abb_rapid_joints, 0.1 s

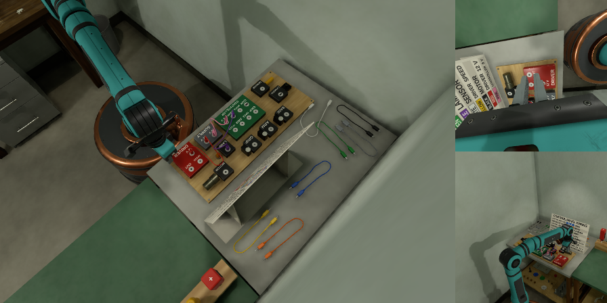R joints -2 -8 108 -1 75 -104, 591 13 165, 8 -2 -100, -96 -27 -7, 12. Camera 1059 23 1019, -39 18 -90, 55 84 -7
MoveAbsJ [-1.9,-7.9,108.2,-1.1,75.1,-103.7], vmax, fine, tool0;
g_MoveTo 12.2;

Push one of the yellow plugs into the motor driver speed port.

MoveAbsJ [3.7,-4.5,105.8,4.5,76.3,-103.2], vmax, fine, tool0;
